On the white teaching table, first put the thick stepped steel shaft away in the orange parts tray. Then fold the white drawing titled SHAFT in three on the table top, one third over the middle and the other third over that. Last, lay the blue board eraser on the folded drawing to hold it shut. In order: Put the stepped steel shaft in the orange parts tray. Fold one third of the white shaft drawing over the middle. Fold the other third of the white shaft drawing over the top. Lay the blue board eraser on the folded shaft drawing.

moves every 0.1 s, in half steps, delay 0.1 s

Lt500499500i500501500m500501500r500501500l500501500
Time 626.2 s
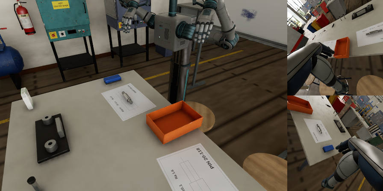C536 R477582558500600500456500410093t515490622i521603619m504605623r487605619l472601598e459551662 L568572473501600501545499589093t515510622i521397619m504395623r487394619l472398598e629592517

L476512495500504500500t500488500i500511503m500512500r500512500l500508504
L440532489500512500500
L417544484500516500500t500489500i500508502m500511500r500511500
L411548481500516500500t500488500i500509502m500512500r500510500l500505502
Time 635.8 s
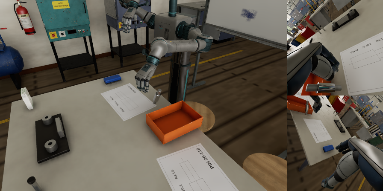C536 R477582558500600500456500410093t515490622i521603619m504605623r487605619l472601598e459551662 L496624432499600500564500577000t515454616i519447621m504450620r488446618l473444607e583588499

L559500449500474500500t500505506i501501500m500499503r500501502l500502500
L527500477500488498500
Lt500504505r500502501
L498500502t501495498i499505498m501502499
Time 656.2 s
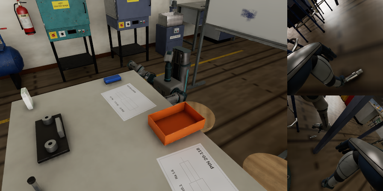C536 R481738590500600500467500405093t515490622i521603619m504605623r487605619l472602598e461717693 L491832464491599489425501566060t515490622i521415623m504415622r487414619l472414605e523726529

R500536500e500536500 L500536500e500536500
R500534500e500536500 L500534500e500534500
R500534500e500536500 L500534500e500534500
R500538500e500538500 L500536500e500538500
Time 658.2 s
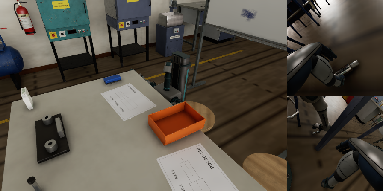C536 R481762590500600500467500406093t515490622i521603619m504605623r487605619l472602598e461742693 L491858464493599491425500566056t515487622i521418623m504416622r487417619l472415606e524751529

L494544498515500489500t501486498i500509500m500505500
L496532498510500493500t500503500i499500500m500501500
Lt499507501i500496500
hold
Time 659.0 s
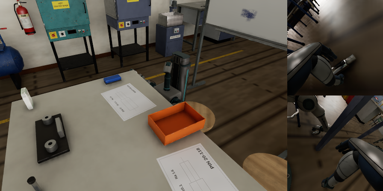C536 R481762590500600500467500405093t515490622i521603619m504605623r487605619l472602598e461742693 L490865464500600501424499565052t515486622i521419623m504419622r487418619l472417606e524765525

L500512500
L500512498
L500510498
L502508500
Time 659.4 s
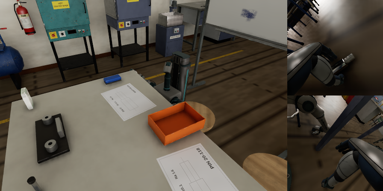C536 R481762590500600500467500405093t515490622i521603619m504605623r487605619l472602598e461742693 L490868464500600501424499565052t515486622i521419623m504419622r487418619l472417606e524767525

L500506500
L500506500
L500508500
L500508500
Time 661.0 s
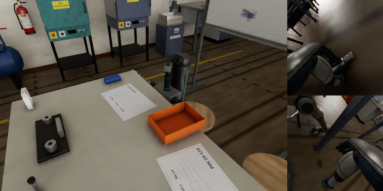C536 R481762590500600500467500405093t515490622i521603619m504605623r487605619l472602598e461742693 L490870464500600501424499565052t515486622i521419623m504419623r487418619l472417606e524769525

Lm500500499
Lm500501500
Lt500496500i500506500m501505500r500505500l500505501
Lm500505500
Lm500505500r500505500
Lt500498500i500505500m500505500r500505500l500503501
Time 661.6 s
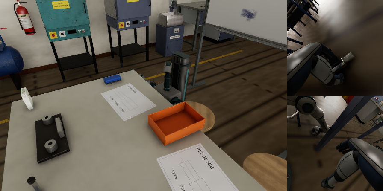C536 R481762590500600500467500405093t515490622i521603619m504605623r487605619l472602598e461742693 L490870464500600501424499565046t515484622i521424623m504422623r487422619l472420607e524769525

Li500505500m500505500r500505500l500508501
Lt500498500m500505500r500505500l500510501
Lt500496500i500505500m500505500r500505500l501506500
Lt500496500i500504500m500505500r500505500l501504500
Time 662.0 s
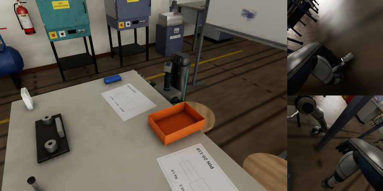C536 R481762590500600500467500405093t515490622i521603619m504605623r487605619l472602598e461742693 L490870464500600501424499565038t515482622i521429623m504428623r487428619l472428608e524769525

Lt500495500i500505500m500505500r500505500l500502500
Lt500495500i500505500m500505500r500505500l500505500
Lt500495500i500505500m500505500r500505500l500504500
Lt500495500m500505500r500505500l500506500
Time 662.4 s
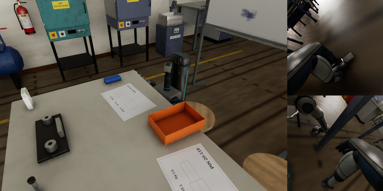C536 R481762590500600500467500405093t515490622i521603619m504605623r487605619l472602598e461742693 L490870464500600501424499565027t515476622i521434623m504434623r487434619l472433608e524769525

Lt500494499i500504499m500502499r500506500l500505500
Lt502481494i499511498m500504498r500503499
Lt504468486i499517495m500508496r501505498
Lt504465484i499519494m501509496r501506498
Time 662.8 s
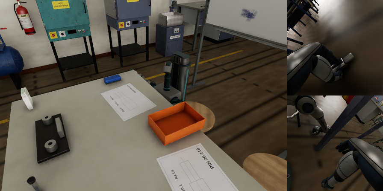C536 R481762590500600500467500405093t515490622i521603619m504605623r487605619l472602598e461742693 L490870464500600501424499565023t515475622i521437623m504436623r487437620l472439608e524769525

Lt504465484i499521493m501511496r501505498l500501500
Li500522493
Lt503466484l500501500
hold
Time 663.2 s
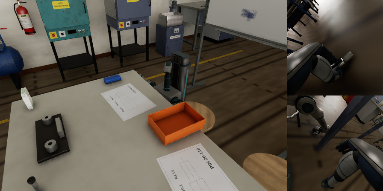C536 R481762590500600500467500405093t515490622i521603619m504605623r487605619l472602598e461742693 L490870464500600501424499565021t516473622i520437623m504437623r488438619l472440608e524769525

hold
R500498500 L500498500
R500492500e500492500 L500492500e500494500
R500484500e500484500 L500482500e500486500
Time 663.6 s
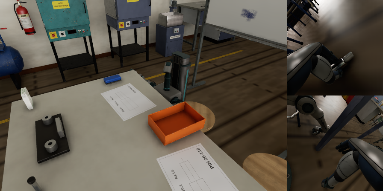C536 R481762590500600500467500406093t515490622i521603619m504605623r487605619l472602598e461742693 L490870464500600501424499565021t517473622i523437623m505437623r488437619l472441608e524769525

R500476500e500474500 L498472498e500476500
R500468500e500468500 L500466498e500468500
R500460500e500462500 L500456500e500456500
R500454502e500458500 L500448500e500448500
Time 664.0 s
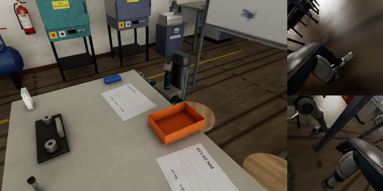C536 R481757590500600500467500405093t515490622i521603619m504605623r487605619l472602598e461736693 L490865464500600501424499565021t517473622i523437623m505437623r488437619l472441608e524764525

R500448502e500454498 L500442500e500444500
R500450500e500454498 L500446500e500448500
R500458500e500456500 L498454500e500456500
R500458500e500458500 L500456500e500458500
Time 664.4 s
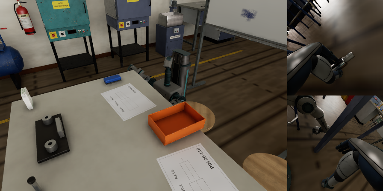C536 R481746590500600500467500405093t515490622i521603619m504605623r487605619l472602598e461727693 L490853464500600500424499565021t517473622i523437623m505437623r488437619l472441608e524752525

R500456500e500456500 L500454500e500456500
R502456500e500456500 L500454500e500456500
R500458500e500456500 L500454500e500456500
R500456500e500458500 L500454500e500456500
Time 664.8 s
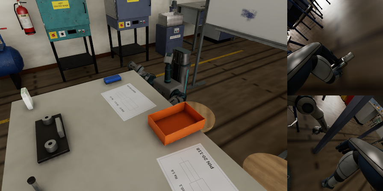C536 R481737590500600500467500405093t515490622i521603619m504605623r487605619l472602598e461717693 L490844464500600501424499565021t517473622i523437623m505437623r488437619l472441608e524743525

R500458500e500460500 L500456500e500458500
R500462500e500462500 L500458500e500460500
R500462500e500462500 L500458500e500460500
R500462502e500462500 L500460500e500462500
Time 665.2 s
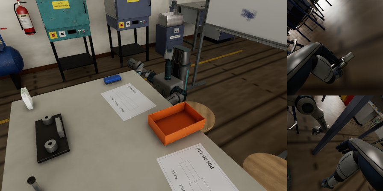C536 R481727590500600500467500405093t515490622i521603619m504605623r487605619l472602598e461708692 L490835464500600501424499565021t517473622i523437623m505437623r488437619l472441608e524734526

R500458502e500460500 L500458500e500458500
R500460500e500460500 L500456500e500458500
R502462500e500460500 L500458500e500460500
R502460500e500460500 L500458500t501465483m500510496r500504499e500460500
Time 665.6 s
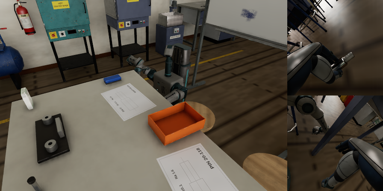C536 R481719590500600500467500405093t515490622i521603619m504605623r487605619l472602598e461699693 L490826464500600501424499565021t517473622i523437623m505437623r488437619l472441608e524725526

R500460500e500460500 L500458500e500460500
R500462500e500460500 L500456500e500460500
R500460500e500460500 L500456500e500458500
R500460502e500462500 L500458500e500460500
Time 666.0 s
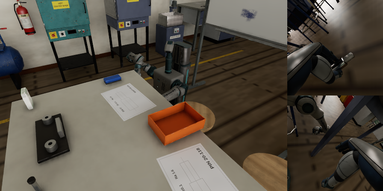C536 R481710590500600500467500405093t515490622i521603619m504605623r487605619l472602598e461690692 L490818464500600501424499565021t516473622i523437623m504437623r488437619l472441608e524717526

R500462502e500462502 L500460500e500462500
R500458500e500458500 L500456500e500458500
R500458500e500458500 L500454500e500458500
R500460500e500460500 L498456500e500458500
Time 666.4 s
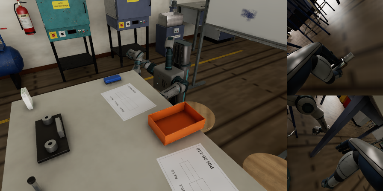C536 R481701590500600500467500405093t515490622i521603619m504605623r487605619l472602598e461682693 L490809464500600501424499565021t516473622i523437623m504437623r488437619l472441608e524708526

R500460500e500460500 L500458500e500460500
R500462500e500462500 L500460500e500462500
R500466502e500464502 L500464500e500466500
R500474502e500466504 L500470500e500472500
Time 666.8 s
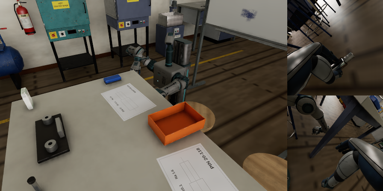C536 R481693590500600500467500405093t515490622i521603619m504605623r487605619l472602598e461673692 L490800464500600501424499565021t516473622i523437623m504437623r488437619l472441608e524699526

R502482500e500476502 L500480500e500482500
R502492500 L500488500e500488500
Le500494498
hold
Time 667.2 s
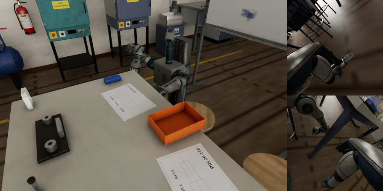C536 R481689590500600500467500405093t515490622i521603619m504605623r487605619l472602598e461668693 L490796464500600501424499565021t516473622i523437623m504437623r488437619l472441608e524695526

hold
hold
hold
hold
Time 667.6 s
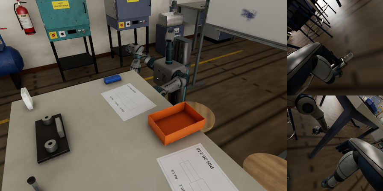C536 R481689590500600500467500405093t515490622i521603619m504605623r487605619l472602598e461668693 L490796464500600501424499565021t516473622i523437623m504437623r488437619l472441608e524695525

L506500498500502500500
L514504497500504500500
L524506493502508500500e513482483
L534510494504512500500e525478473
L542516494506518500500e527474471
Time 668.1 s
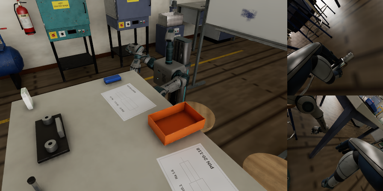C536 R481688590500600500467500405093t515490622i521603619m504605623r487605619l472602598e461668693 L493797463500600501426499568021t516473622i523437623m504437623r488437619l472441608e525694524

L544520500506524500500i497522493r501506498e529472471
L544520504506528502500e534470470
L545526512508534500500e538478468
L539528522508538498500e531486474
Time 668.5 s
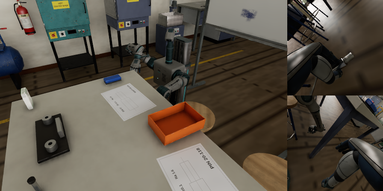C536 R481688590500600500467500405093t515490622i521603619m504605623r487605619l472602598e461668693 L503802463500600506439496579021t515474622i522438623m504437623r488437619l472441608e532688517

L534530534508540498500t503464483i499520493r500504499e529488477
L530532546508544498500e523490483
L525534559508546498500e512494491
L519532569506544498500e500496500
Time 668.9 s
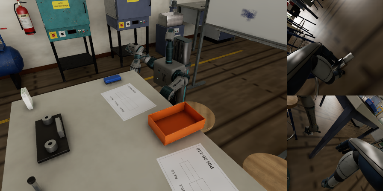C536 R481688590500600500467500405093t515490622i521603619m504605623r487605619l472602598e461668693 L511810470505599511466491594021t515474622i522438623m504437623r488437619l472441608e538686513

L516528573506542498500e492498506
L516524577506538496500e488498509
L514520581504534496500
L512516579504530496500
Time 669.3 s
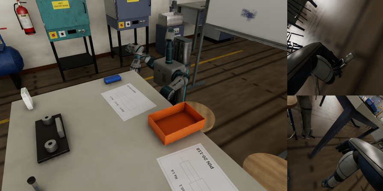C536 R481688590500600500467500405093t515490622i521603619m504605623r487605619l472602598e461668693 L515817486512598514497487599021t515474622i523438623m504437623r488437619l472441608e537685514

L512510573504526496500
L511506563504522496500
L506504542502514498500
L503500520502506500500
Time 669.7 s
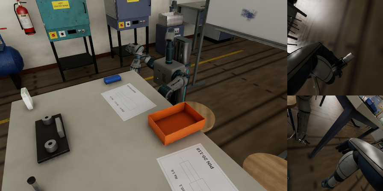C536 R481688590500600500467500405093t515490622i521603619m504605623r487605619l472602598e461668693 L518820502517598514517484597021t515474622i523438623m504437623r488437619l472441608e534686516

L502498506
hold
L500498500t504464483i497521493r501505498
hold
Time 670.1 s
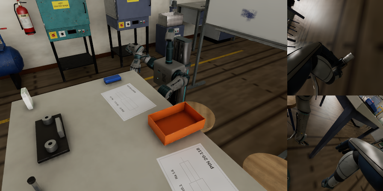C536 R481688590500600500467500405093t515490622i521603619m504605623r487605619l472602598e461668693 L518821505518597514519483597021t515474622i523438623m504437623r488437619l472441608e534686516

R500498500 L500496500
R500494500 L500492500e494492506
R500488500e500488500 L500484500i501522493r500502499e494484506
R500480502e500482500 L500478500e498478502
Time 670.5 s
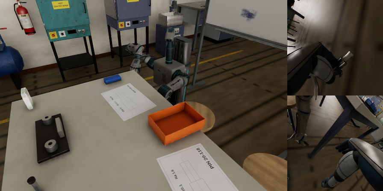C536 R481688590500600500467500406093t515490622i521603619m504605623r487605619l472602598e461667693 L518820505518597514519483597021t516473622i518436623m504438623r488438619l472441608e533685517

R500474502e500476500 L500472500e500472500
R500468500e500468500 L498466498e500466500
R500464500e500464500 L498460500e500462500
R500458500e500460500 L500454500e500456500
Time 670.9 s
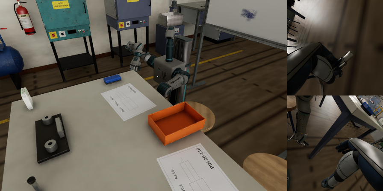C536 R481682590500600500467500405093t515490622i521603619m504605623r487605619l472602598e461662693 L518815505518597514519483597021t516473622i519436623m504437623r488438618l472441608e533680517

R500452500e500456498 L500448500e500450500
R500452500e500456498 L500450500t501466483r500501500e500450500
R500454500e500458500 L500454500e500454500
R500460502e500462500 L500460500e500460500
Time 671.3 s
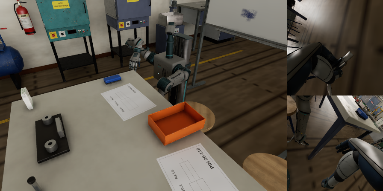C536 R481672590500600500467500405093t515490622i521603619m504605623r487605619l472602598e461652693 L518804505518597514519483597021t516473622i519436623m504437623r488438618l472441608e533669517

R500460502e500460500 L500458500e500460500
R500458500e500458500 L500456500e500456500
R500458500e500456500 L500454500e500456500
R502458500e500458500 L500454500e500456500
